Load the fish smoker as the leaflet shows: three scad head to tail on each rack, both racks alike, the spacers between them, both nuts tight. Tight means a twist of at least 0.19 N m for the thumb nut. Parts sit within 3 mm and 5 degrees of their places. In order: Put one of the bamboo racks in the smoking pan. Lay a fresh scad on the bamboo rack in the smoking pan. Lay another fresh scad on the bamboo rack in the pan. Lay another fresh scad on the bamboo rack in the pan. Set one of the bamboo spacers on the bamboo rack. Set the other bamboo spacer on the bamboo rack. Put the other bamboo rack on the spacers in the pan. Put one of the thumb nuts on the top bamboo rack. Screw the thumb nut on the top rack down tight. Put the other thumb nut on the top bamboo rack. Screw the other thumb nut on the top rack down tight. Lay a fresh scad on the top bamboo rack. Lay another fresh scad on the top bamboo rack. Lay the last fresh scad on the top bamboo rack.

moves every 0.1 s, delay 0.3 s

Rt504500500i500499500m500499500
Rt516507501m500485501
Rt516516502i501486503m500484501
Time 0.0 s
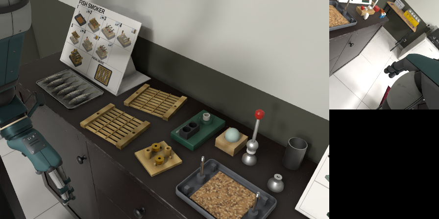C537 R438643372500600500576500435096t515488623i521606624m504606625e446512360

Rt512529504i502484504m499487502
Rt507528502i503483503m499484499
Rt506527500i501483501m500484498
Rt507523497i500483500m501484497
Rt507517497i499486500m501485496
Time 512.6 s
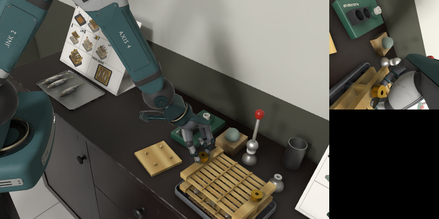C537 R526657410518591463574513566014t515527625i516567626m506544574e452529400

R503499497513524507500t502515496m500500497
R502499497513525505500m500500497
R501499497513525504500t502515496m500500497
R501499496513526503500m500500497
R501500496513526502500
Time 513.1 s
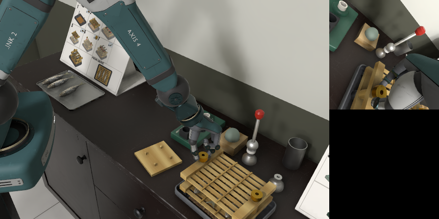C537 R527657410492598485594513531012t515527624i516565625m506544570e454530399

R500500496514526500500m500500497
R499500496514526499500
R499500496514525498500t503513497i501489497m500500497
R498500496514524496500t503508499i500494499m500500497
R498501496515523495500t503506499i500496499m500501498
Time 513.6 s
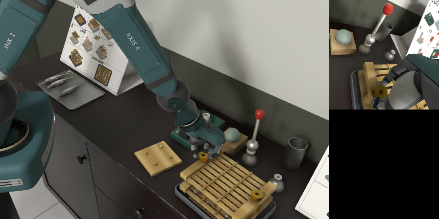C537 R527657410489598516598513486012t514528624i516565625m507544566e454530397

R497501497515522494500t502506499
R497501497515521492500i500495499
R497502497515519491500
R497502498515517490500
R497503498515515488500
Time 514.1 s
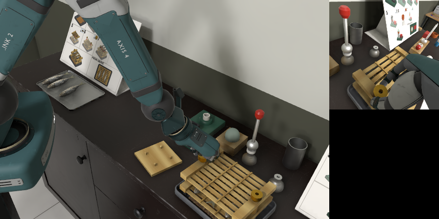C537 R527657409513589544585513449013t516527624i516566625m506545563e453530395

R497503498514513488500t501508498i501493498
R497503498514511488500t501510498i501491498
R497503499513510487500t501511497i501490497
R498502499510507490500t501513496i501489497
Rt502514496i502487496
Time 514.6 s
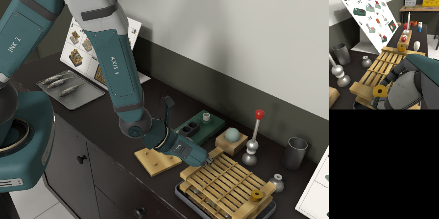C537 R526657409544568558571513431013t516527624i515566625m507545563e460535396

Rt502515496
hold
R500500500500500500500
R500500500497498503500t501508498i501494498
R502499500492494508500t500500499i499500500
R503498501487491512500t500498500i500502500
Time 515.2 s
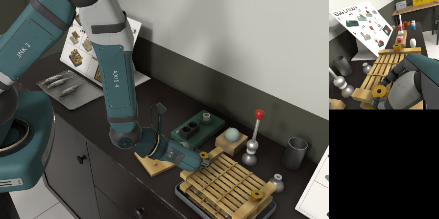C537 R526657409553559561568513428012t515528624i516565625m507545563e465538396

R503497501485488514500t500496500i500504500
R503497501484486514500t499495500i500506500m500499503
R503497501484484513500t499494500i500506500m500500506
R503497502484482512500t500497500m500500506
R504497503484479510500m500500506
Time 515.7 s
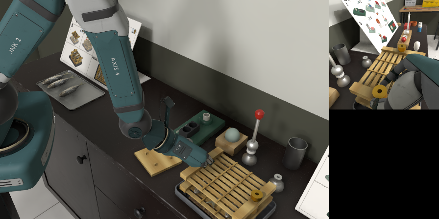C537 R527657409532578554576513436017t516524624i515568625m507545563e456531395

R503498503483477508500m500499505
R503499502484476507500m500499504
R503499503484475505500m500500503
R502499504484473503500
R501499504485473502500
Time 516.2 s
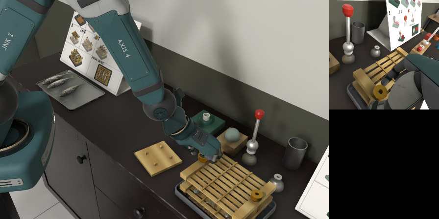C537 R527657409499595531593513466023t515520624i515573625m507544572e453530396

R500500504485472501500
R500500504485472499500
R499500504486472497500
R498500504486473496500
R497500504486474495500
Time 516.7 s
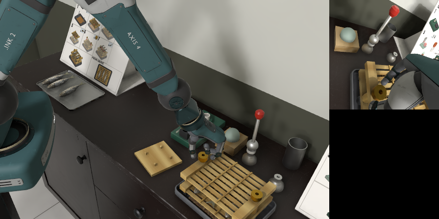C537 R527657410487599497598513513023t515520624i515573625m507544574e454530398

R497501503486474493500
R497501503487475491500
R496501502487477490500
R496501502487479489500
R496502501488481487500
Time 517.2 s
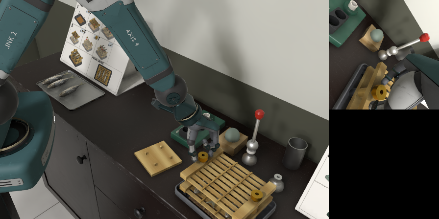C537 R526657410507595468581513556023t515520624i515573625m507544574e453529400

R496502501488483486500
R497502501489484486500
R497502500490487486500
R497502500493491489500
R499501500496496495500
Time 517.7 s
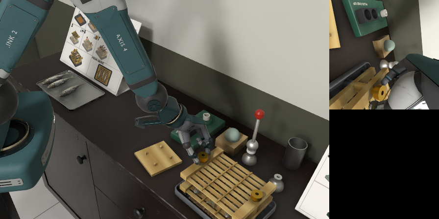C537 R526657410543579456558513580023t515520624i515573625m507544574e453530401

R500501499499499499500
hold
R500500500
R500499500502502503500t500504500i500491500
R502499500506507508500
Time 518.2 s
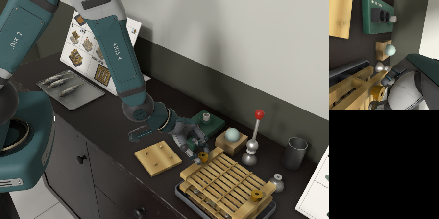C537 R526658410557569455551513585023t515520624i515573625m507544574e455531402

R503498499509511512500t500504500i500497500
R503498499510513514500t500503500
R503498499511515514500t500503500i500502500
R504498499511517513500t500503500
R504498500512519511500t500504500i500501500
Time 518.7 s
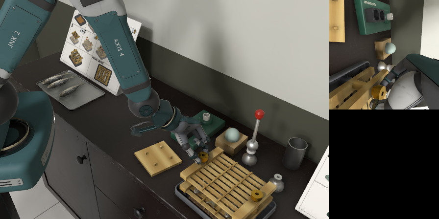C537 R526658410542580456559513580017t515524624i515568625m507544574e453530401

R503498499512520510500t500501500i500498500
R503499498512521509500t500506499i500493499m500500498
R503499498513523508500t501511497i501488497m500500497
R503499498513524507500t501514496i502486496m500500497
R502499497513524505500i502488497m500500497
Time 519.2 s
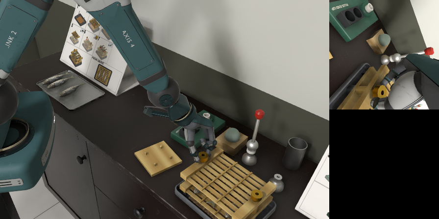C537 R526657410508594467581513558014t515527624i515569625m507544574e453530400

R501499496513525504500t502515496i502487497m500500497
R501500496513526503500m500500497
R501500497514526502500m500500497
R500500496514526500500t503515496m500500497
R499500496514525499500
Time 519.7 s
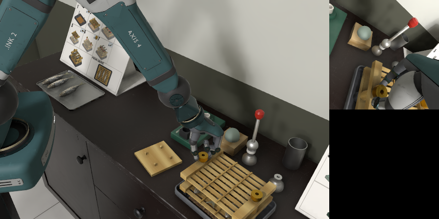C537 R527657410488599493597513518011t514529624i516566625m507544569e454530398

R499500496514525498500m500500497
R498500496514524497500
R498500496515523495500
R498501497515522493500m500501498
R497501497515521492500
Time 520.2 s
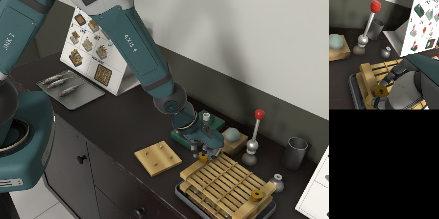C537 R527657410494596526595513473011t515529624i516566625m507544565e453530396

R497502497515519491500
R497502498515517490500
R497502498515516489500
R497503498515514488500
R497503499514511487500
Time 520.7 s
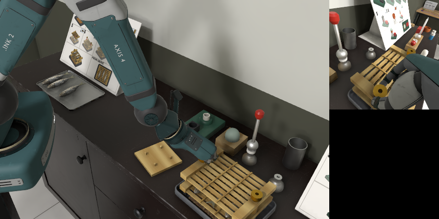C537 R526657409522584549580513442012t515529624i516565625m507545563e455531395

R498503499513509487500
R499502499510506490500
hold
R500500500501501499500
hold
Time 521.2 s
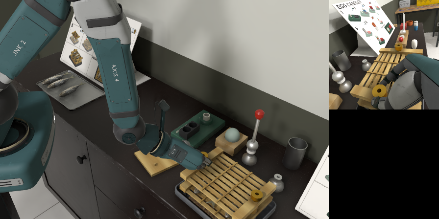C537 R526658409551561560569513428012t515528624i516565625m507545563e464538396

Rt504515496
R501499500497498503500t502508498i500494498
R502498500491494509500t499500500i500500501
R503498500487491513500t500498500i500502500
R503498501486488514500t500496500i501504500
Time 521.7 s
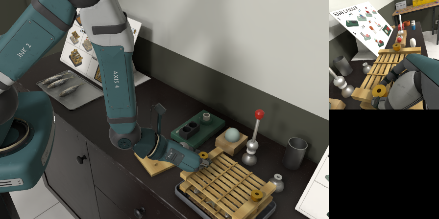C537 R526658409552560561568513428012t515528624i516565625m507545563e464538396

R503497501485486514500t500494500i500507500m500499503
R504497501484483513500t500494500m500499507
R504497502483481511500t500496500m500498507
R504498503484479510500i499501500m500499507
R503499503484478509500m500500505
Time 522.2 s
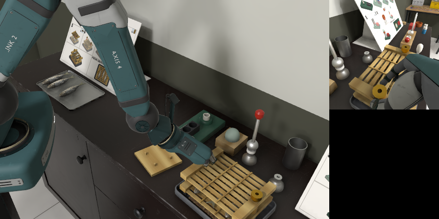C537 R526658409521585549581513442021t515522624i516572626m507544566e455530395

R502498503484476507500
R502498503484474505500
R502499503484473503500m499500501
R501500504485473502500
R500500504485473500500
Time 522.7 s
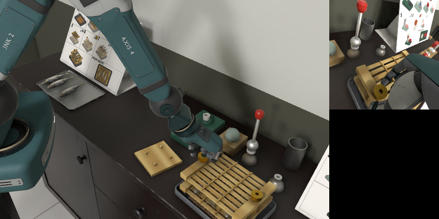C537 R527657409492597522597513479023t515520624i515573626m507544573e454530396

R500500504486472499500
R499500504486472498500
R498500504486473496500
R497500504486473494500
R497500503486474493500
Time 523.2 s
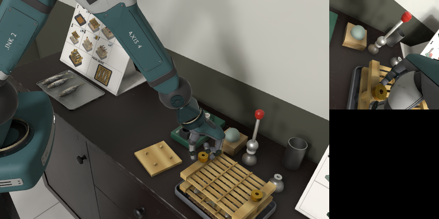C537 R527657410490599487595513527023t515520624i515573626m506543574e454530398

R497501503487475491500
R497501503487477490500
R497501502487479489500
R496501501488481487500
R496502500488483486500
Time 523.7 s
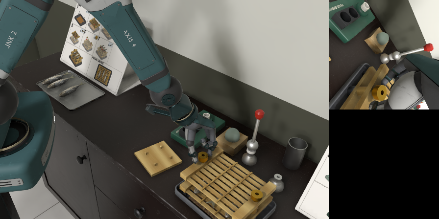C537 R526657410517591463574513566023t515520624i515573626m506543574e452529400

R496503500489485486500
R496503501490487486500
R497502500492490489500
hold
hold
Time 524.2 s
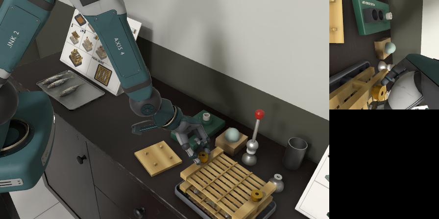C537 R526658411552573456554513584023t515520624i515573626m506543574e454531402

R500500500500500500500
hold
R501500500502503503500t500505500i500494500
R502499499506507508500
R503498499509511512500t500505500i500494500
R503497500510513514500t500504500i500495500
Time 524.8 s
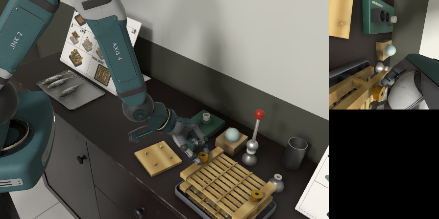C537 R526658410555570455552513585022t515521624i515572626m506543574e455531402

R503498500511515514500t500504500
R504498499511517513500t500504500i500498499
R504498499512519511500t501503499i501494498
R504498499512520510500t501509498i501488497m500500497
R503499498512521509500t502515495i502484495
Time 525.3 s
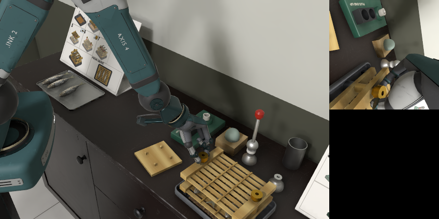C537 R526658410524588460569513571013t515527625i515567626m506543574e452529400

R503499497512523508500t502515496
R502499497513524507500t502516496i502485496m501500497
R502499497513525505500
R501499496513525504500m500500497
R501499496513526503500t502515496m500500497
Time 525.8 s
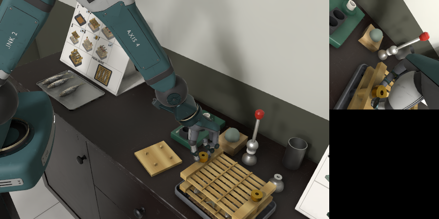C537 R527657410495598479591513540012t515527624i515564625m506543571e454530399

R500500496514526502500t502513497i502486496m500500497
R499500496514526500500t502511497i502488496m500500497
R499500496514525499500t502509498i502490497m500500497
R498500497514525498500t502508498
R498500497514524497500t502510497m500501498
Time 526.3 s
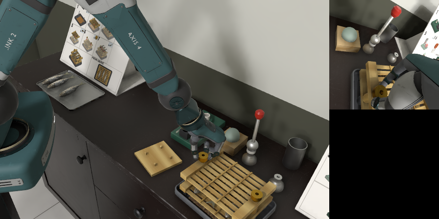C537 R527657410488599510599513495012t514527624i515565626m507544566e454530397

R498501497515523495500t502512497i501487497
R497501497515522493500t503514496i502485496m500501499
R497501497515521492500t503515496i502484495
R496501497515519491500
R496501498515517490500t503513497i501486496
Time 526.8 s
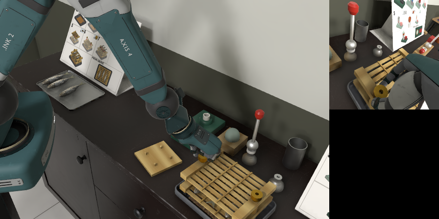C537 R527657410507592539589513455012t514527624i515565626m507545563e453530396

R497502499515515489500
R496502499515514488500
R496503499514512487500t503512497i502487496
R497503499513509487500t503511498i502488497
R498503499509506490500t503509498i502490497
